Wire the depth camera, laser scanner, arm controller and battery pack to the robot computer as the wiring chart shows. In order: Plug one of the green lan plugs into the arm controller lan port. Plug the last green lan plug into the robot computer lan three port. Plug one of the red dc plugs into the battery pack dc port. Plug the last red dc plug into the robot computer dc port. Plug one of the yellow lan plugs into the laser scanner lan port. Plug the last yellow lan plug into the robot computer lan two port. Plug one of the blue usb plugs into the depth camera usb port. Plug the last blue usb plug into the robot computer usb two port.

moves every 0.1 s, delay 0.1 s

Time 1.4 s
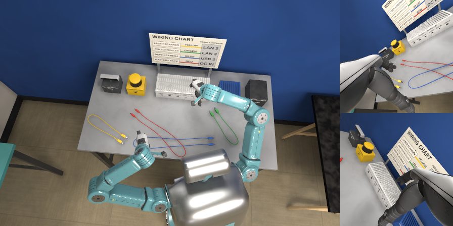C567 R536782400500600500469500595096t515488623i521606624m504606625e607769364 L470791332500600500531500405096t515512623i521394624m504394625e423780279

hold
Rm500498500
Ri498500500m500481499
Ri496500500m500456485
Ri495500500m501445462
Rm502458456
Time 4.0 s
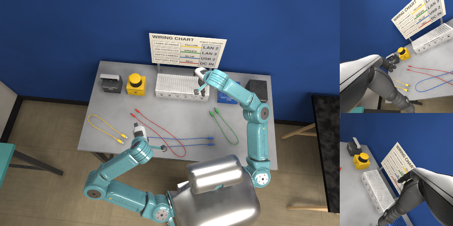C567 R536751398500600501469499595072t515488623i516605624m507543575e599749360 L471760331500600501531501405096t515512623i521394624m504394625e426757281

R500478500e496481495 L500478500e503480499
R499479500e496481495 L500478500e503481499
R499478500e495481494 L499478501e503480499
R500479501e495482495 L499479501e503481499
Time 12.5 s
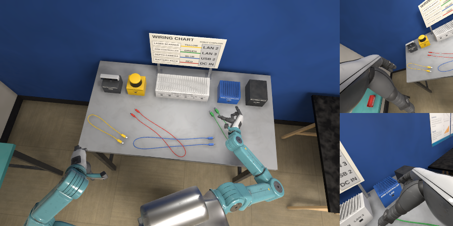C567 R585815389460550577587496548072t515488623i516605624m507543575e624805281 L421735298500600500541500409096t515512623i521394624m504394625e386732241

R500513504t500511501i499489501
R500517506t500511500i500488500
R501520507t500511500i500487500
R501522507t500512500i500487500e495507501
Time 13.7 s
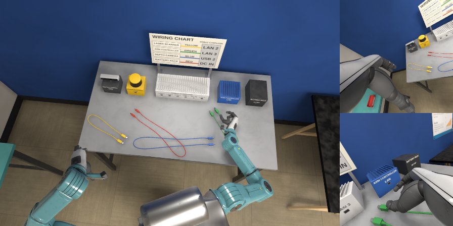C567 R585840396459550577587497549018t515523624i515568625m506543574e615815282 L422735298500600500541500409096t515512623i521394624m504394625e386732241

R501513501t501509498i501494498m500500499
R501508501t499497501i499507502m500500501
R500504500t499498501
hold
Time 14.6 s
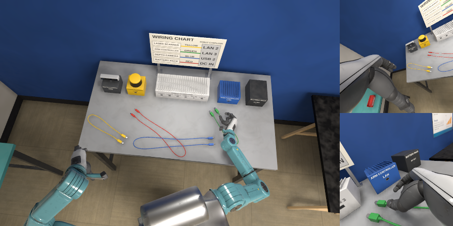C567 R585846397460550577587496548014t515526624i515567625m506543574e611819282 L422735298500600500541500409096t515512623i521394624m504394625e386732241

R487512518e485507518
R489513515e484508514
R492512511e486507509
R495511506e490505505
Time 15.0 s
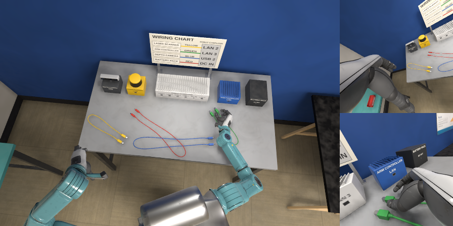C567 R580850404459550576587497549014t515526624i515567625m506543574e605822289 L421735298500600500541500409096t515512623i521394624m504394625e386732241

R497508504e494503503
R499504502
hold
hold
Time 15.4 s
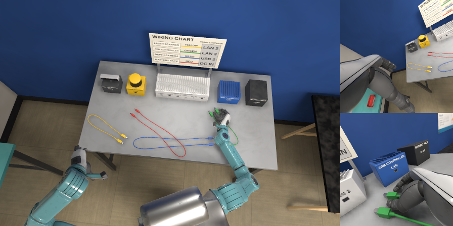C567 R578854407459550576587496549014t515526625i515567625m506543574e602823291 L421735298500600500541500409096t515512623i521394624m504394625e386732242

R500502500t500502500i500499500
Rt500506500i500495500
R500502500t499506500
Rt498506500i500495500
Rt498505500i500495500
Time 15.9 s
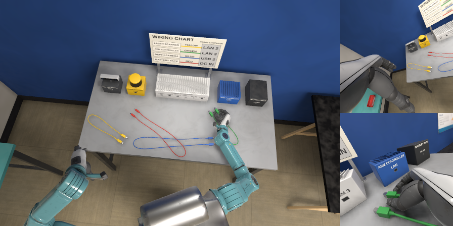C567 R578854406459550576587497549009t517530625i516564626m506543574e602823290 L421735298500600500541500409096t515512623i521394624m504394625e386732242

Rt498505500i500495500
Rt498506500i501494500
Rt498504499i500496499
Rt499510497i502490497m500500499
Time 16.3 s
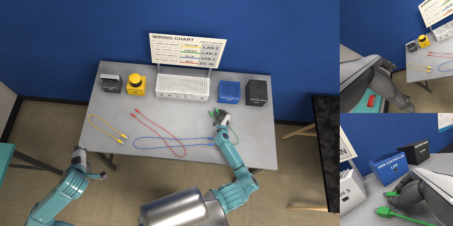C567 R578854406459550576587497549003t517534625i516560626m506543574e602823290 L421735298500600500541500409096t515512623i521394624m504394625e386732242

Rt499516495i502485495m500500497
R500498500t499517494i503484494
R500493500m500500497
R500485500t499514495i502486495m500500497
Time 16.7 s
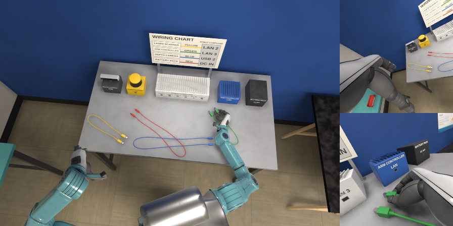C567 R578854406459550576587497549001t517535625i516558626m506543572e602823290 L421735298500600500541500409096t515512623i521394624m504394625e386732242

R500480500t499510497i501490497m500500497
R500478500t500509498i501492498m500500497
R500480501m500500497
R500485501m500500497e508493503
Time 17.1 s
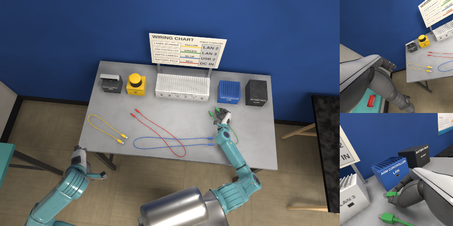C567 R578847406459550576587497549002t515535625i516559626m506544568e605821291 L421735298500600500541500409096t515512623i521394624m504394625e386732242

R500491500i501491497m500501498e506494502
R500496500
hold
R500500500
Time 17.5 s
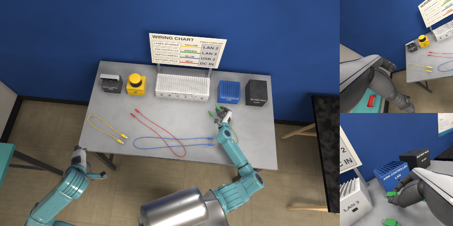C567 R578842406459550576587496549002t516535625i516559626m507544565e607819292 L422735298500600500541500409096t515512623i521394624m504394625e386732241

hold
hold
R501498500498502504500t501511497i502489497m500500499
R503496500495504508500m500500498
R505494499492506513500
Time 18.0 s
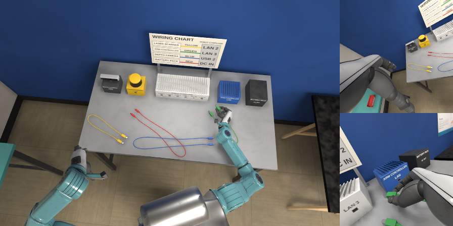C567 R578842406459550576588499548002t516535625i516559626m507545565e607819292 L421735298500600500541500409096t515512623i521394624m504394625e386732241

R507494497490508517500
R510495496489510521500m500500499e506493504
R512497494488511524500e507494503
R514499493489511525500e505496500
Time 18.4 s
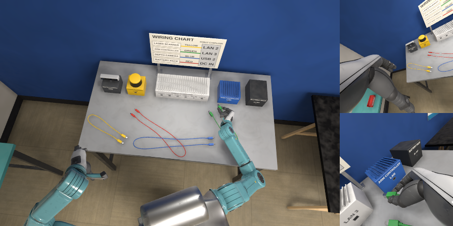C567 R581840405455549574589526537002t516535625i516559626m507545564e609817294 L421735298500600500541500409096t515512623i521394624m504394625e386732241

R514502493489511526500t501513496i502488496e502499498
R514503494491511526500t501512496e500501497
R513506494492512526500e498503496
R512507495493512526500t501514495i502486495
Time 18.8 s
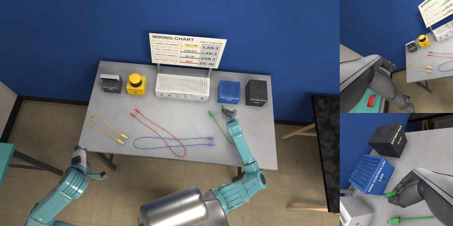C567 R587840403450543575577562517002t516535625i516559626m507545563e610816293 L421735298500600500541500409096t515512623i521394624m504394625e386732241

R512508497494511527500t501516495i502484494
R510509498495511527500t501514495i501486495
R508509500496512527500t501516495i502485495
R506509503498512527500t502518494i503483494
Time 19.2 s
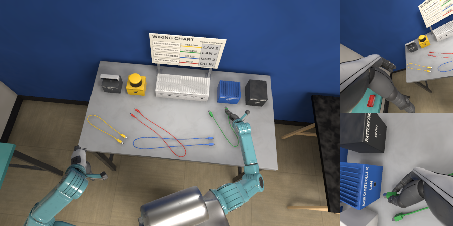C567 R592843401448529580549587499002t516535625i516558626m507545563e607819291 L421735298500600500541500409096t515512623i521394624m504394625e386732241

R505509505499511526500t502520493i503481493
R504508505500510523500t502521492i504479491
R503506505500508519500
R501504507500506514500
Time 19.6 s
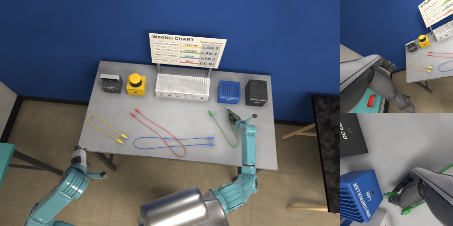C567 R594846403454513588512599492001t516535625i517558626m507545563e602823292 L421735298500600500541500409096t515512623i521394624m504394625e386732241

R501503508501504509500t501515495i497485494
R501502509t503510497i495491496
R501501508500501501500
R501500505
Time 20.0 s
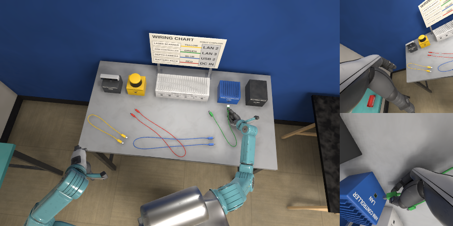C567 R595847406458505591497600493001t512535625i518558626m507545563e599824294 L421735298500600500541500409096t515512623i521394624m504394625e386732241

Ri501489497
hold
hold
R500500503499499503500
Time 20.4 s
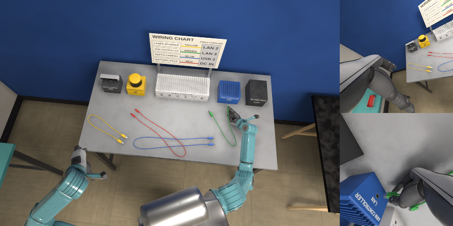C567 R595847408459506591497600492002t515535625i516559626m507545563e599823295 L421735298500600500541500409096t515512623i521394624m504394625e386732241

R500500507498498506500
R501499509497498507500
R501499508497499507500
R501499508
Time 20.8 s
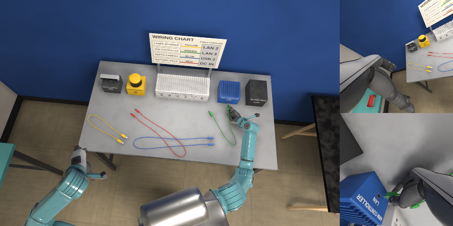C567 R595847410456505590491599490002t515535625i516559626m507545563e599821299 L421735298500600500541500409096t515512623i521394624m504394625e386732241

R501500508
R501500507
R501500504500500501500
R501499503498499502500
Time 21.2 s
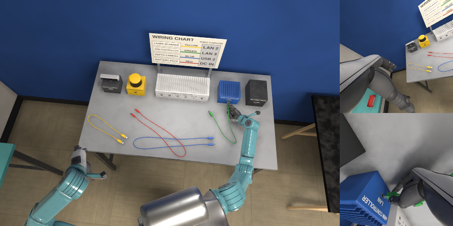C567 R595847413456505590487598488002t515535625i516559626m507545563e598820303 L421735298500600500541500409096t515512623i521394624m504394625e386732241

R501499503497499503500
R499499503497502501500
R497499502498506498500e501502496
R497500502502506493500t501512497i502487496
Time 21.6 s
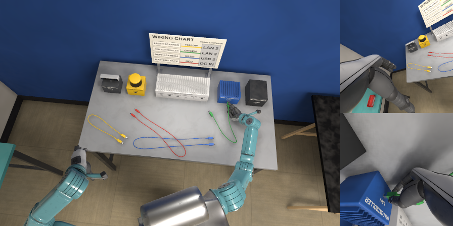C567 R596847414456506590484598485002t515535625i516559626m507545563e598818306 L422735298500600500541500409096t515512623i521394624m504394625e386732241

R499502503507502492500t501514496i502485495
R501504504508497497500t501515495i502483494
R503503504506493504500t502517495i502481493
R504500504501491508500t503518494i503480492
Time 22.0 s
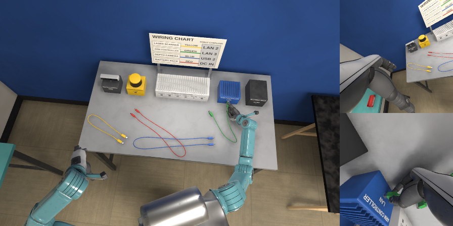C567 R595847415459504591491599492001t513536625i516559626m507545563e598820303 L421735298500600500541500409096t515512623i521394624m504394625e386732241

R504499504496492509500t504520493i504478491
R502496504493497503500
R500494504492503496500
R497497503498505495500
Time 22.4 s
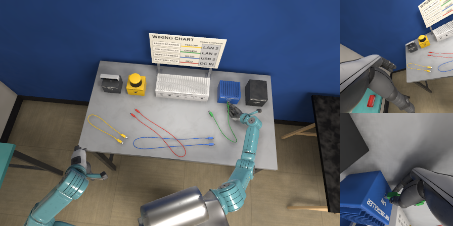C567 R596847415451503587483598487001t512536625i516558626m507545563e599815308 L422735298500600500541500409096t515512623i521394624m504394625e386732241

R498500503504504498500
R499501503505502499500
hold
hold
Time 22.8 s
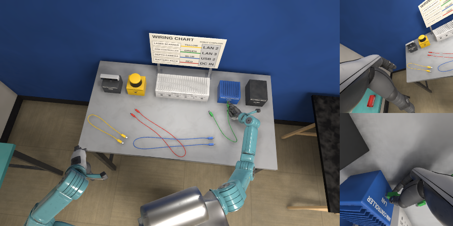C567 R596847416455505589486598487001t513536625i516558626m507545563e599817306 L422735298500600500541500409096t515512623i521394624m504394625e386732241

R498500503502504500500t505524491i505475489
R497501504504506501500t507534484i507466482
R499501505506501504500t507535483i507465481
R502501506505495505500i507465480
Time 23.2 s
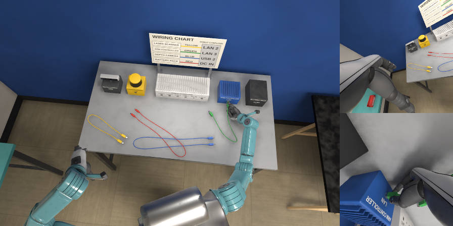C567 R595847416459503591486599491000t513536625i516558626m507545563e598819305 L422735298500600500541500409096t515512623i521394624m504394625e386732241

R504498507500492501500
R504496508496493495500
R502493509493497492500
R500492508492503493500
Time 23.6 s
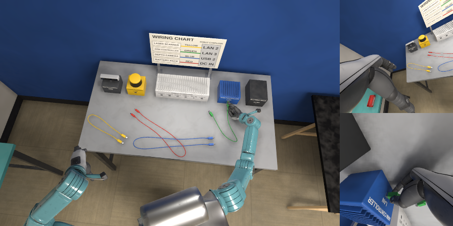C567 R596847416451503587486598489000t512537624i516558626m507545563e599816309 L421735298500600500541500409096t515512623i521394624m504394625e386732241

R498494509496508498500
R497497509502510505500
R497499509508508508500
R498501509511503507500
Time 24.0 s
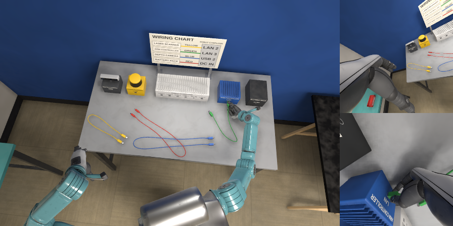C567 R596846417458511590487598482000t512538624i516559626m507545563e599815309 L421735298500600500541500409096t515512623i521394624m504394625e386732241

R500500509510498501500
R502498510507494495500
R501496509501496495500
R500495508496499498500
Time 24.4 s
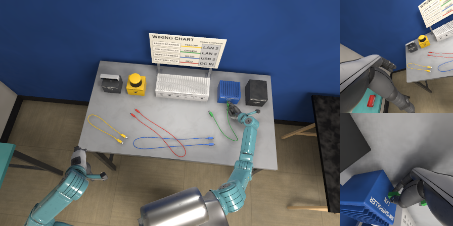C567 R596847418456500590485599493000t511538624i516559626m507545563e598817308 L422735298500600500541500409096t515512623i521394624m504394625e386732241

R499496505496501500500
R498498502
R498498502
hold
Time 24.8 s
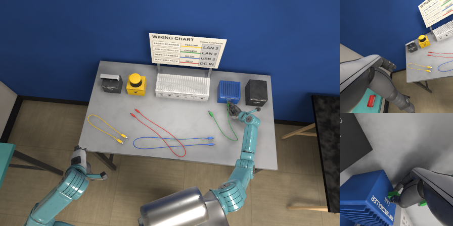C567 R596846417455505589486598487000t512538624i516559626m507545563e599816309 L422735298500600500541500409096t515512623i521394624m504394625e386732241

hold
R499499500
R499500498
hold
hold
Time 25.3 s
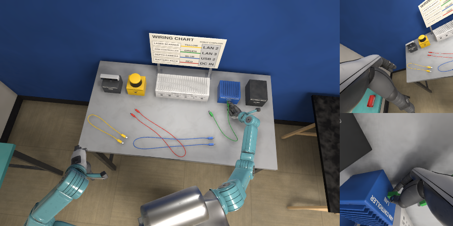C567 R596847417456505589486598488000t512537624i517559626m507545563e599816308 L422735298500600500541500409096t515512623i521394624m504394625e386732241

Rt504526488i504472487
R499499500t501509497i501490497
Rt500499500i500501500
R500500499t500499500
R502500495t500498500i500501500
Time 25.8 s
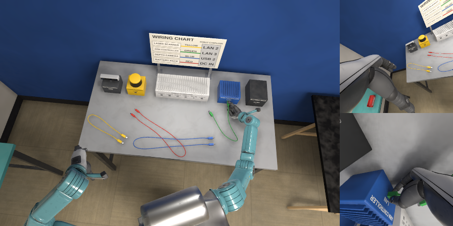C567 R596846417456505589486598488002t512536624i517561627m507545563e599816308 L422735298500600500541500409096t515512623i521394624m504394625e386732241

R505499489t500498500i500501500e509502489
R509498483500499497500t501494500i499504499m500500502
R511496481500497493500t502491500i499508498m500498504
R510492484500492483500m500499507
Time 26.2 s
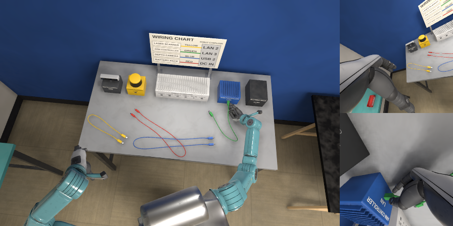C567 R598846412455506589489599488008t513532624i516564626m507545564e602817303 L421735298500600500541500409096t515512623i521394624m504394625e386732241

R509487487501488473500i499503500m500500504
R510484489502486468500t501499500m500500506
R511482488504486467500m500500505
R514480487505486467500m500500502
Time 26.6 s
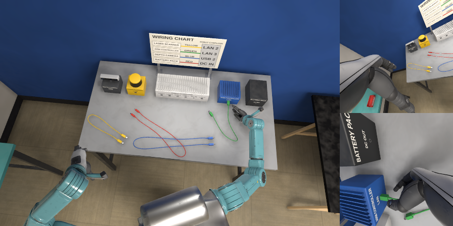C567 R602841406446523581529595492015t514526624i515569626m507543571e610814298 L421735298500600500541500409096t515512623i521394624m504394625e386732241

R516480485506487468500i500499500m500500502
R518481484508487468500
R520483482510487468500
R523485480511487469500
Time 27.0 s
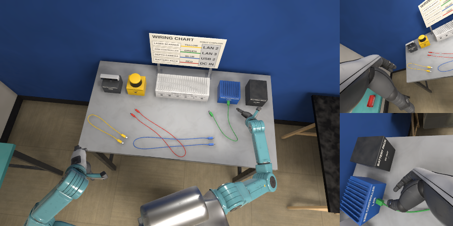C567 R609834399447541574570571510015t515526624i515568626m507543574e619808291 L421735298500600500541500409096t515512623i521394624m504394625e386732241

R524488479512487470500e512495465
R524491479514487470500e509497462
R523493480515488471500e504500462
R519495483514489475500
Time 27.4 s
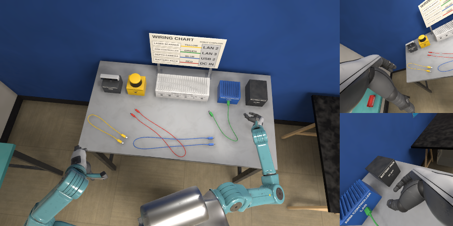C567 R619829391454550573589531535014t515526624i515568626m507543574e624806276 L421735298500600500541500409096t515512623i521394624m504394625e386732241

R515497486513491479500
R511498490510494485500
R507498493507496491500
R504499497503498496500
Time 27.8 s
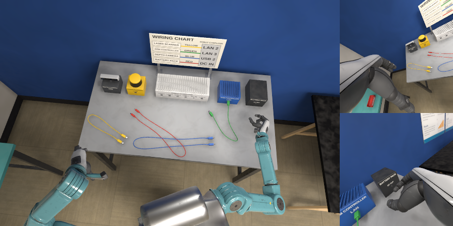C567 R625827385459550576588499548014t515526624i515568626m507543574e623807265 L421735298500600500541500409096t515512623i521394624m504394625e386732242

hold
hold
R499500500500500500500
hold
R500500500 B502503500
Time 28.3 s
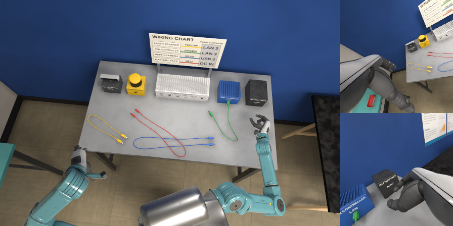C567 R626827385459550577587497549014t515526624i515568626m507543574e623807263 L421735298500600500541500409096t515512623i521394624m504394625e386732242

B507511500
B514524501
B521536501
B526545501
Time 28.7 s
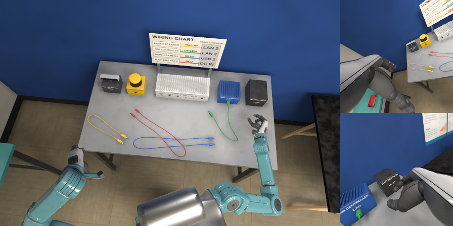C567 R621828386459550576587497549014t515526624i515568626m507543574e617807264 L417734299500600500541500409096t515512623i521394624m504394625e381732242

B529550501
B529552501
B528550501
B525544500
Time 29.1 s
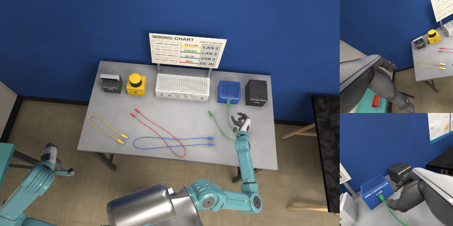C567 R596827389459550576587497549014t515526624i515568626m507543574e593807267 L391735301500600500541500409096t515512623i521394624m504394625e356732244

B520535500
B514524501
B507511501
hold
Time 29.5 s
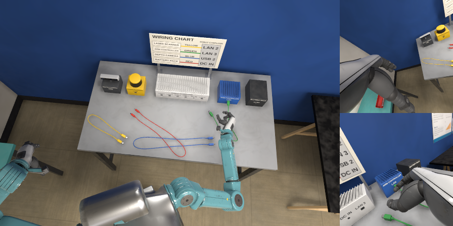C567 R576827390459550576587496549014t515526624i515568626m507543574e574807269 L372735303500600500541500409096t515512623i521394624m504394625e338732246

hold
R501507500 B500501500
R499513500
R499521499
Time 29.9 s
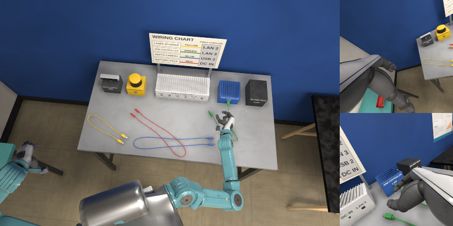C567 R577828391459550576587497549014t515526624i515568626m507543574e574807269 L373735303500600500541500409096t515512623i521394624m504394625e337732246

R502527499
R502531499
R500527500
R499521500
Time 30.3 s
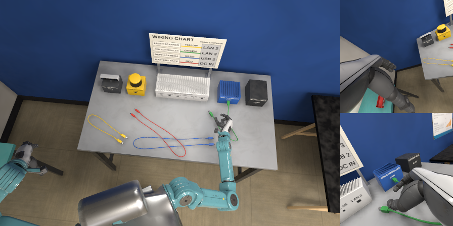C567 R576839390459550576587497549014t515526624i515568626m507543574e570812269 L372735303500600500541500409096t515512623i521394624m504394625e337732246

R500514500
R501508499
hold
R500500500
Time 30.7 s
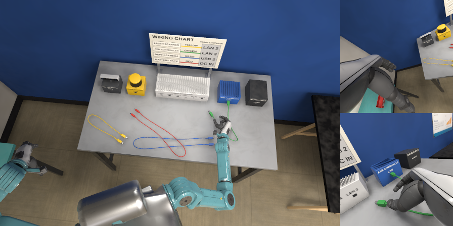C567 R576845390459550576587497549014t515526624i515568626m507543574e567815270 L372735303500600500541500409096t515512623i521394624m504394625e337732246

hold
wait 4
R501500500
hold
hold
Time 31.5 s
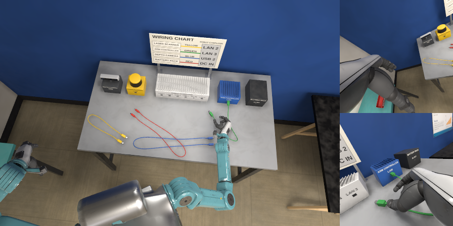C567 R576845390459550576587497549014t515526624i515568626m507543574e567815270 L372735303500600500541500409096t515512623i521394624m504394625e337732246

hold
R495503508
R490506515500501500500
R486510519
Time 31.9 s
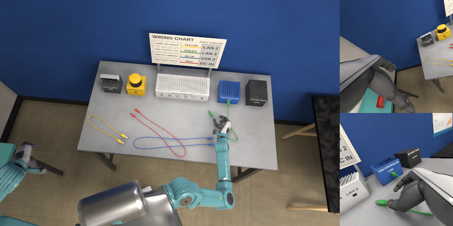C567 R575846392459550576587497549014t515526624i515568626m507543574e567815271 L372735302500600500541500409096t515512623i521394624m504394625e337732246

R486513519
R489512516
R492512512
R494511507
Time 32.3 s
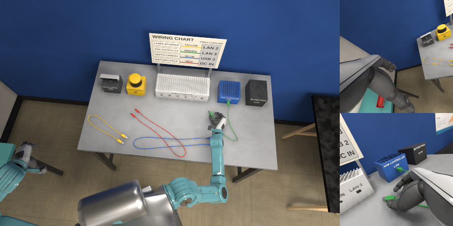C567 R570851400460550577587496548014t515526624i515568626m507543574e561821279 L372735303500600500541500409096t515512623i521394624m504394625e337732246

R497508504
R499504502
R500502500
hold
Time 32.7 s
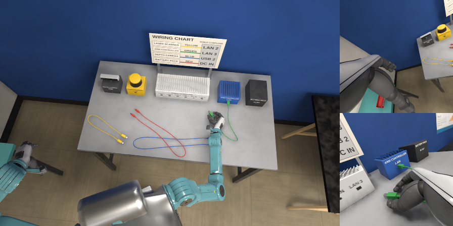C567 R569854401460550577587496548014t516526624i515568626m507543574e558822281 L372735303500600500541500409096t515512623i521394624m504394625e337732246

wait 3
Rt499499500
R500501500
Rt498499500
hold
hold
Rt499504500i500494500
hold
Rt499505500i500494500
Rt499504500i501494500
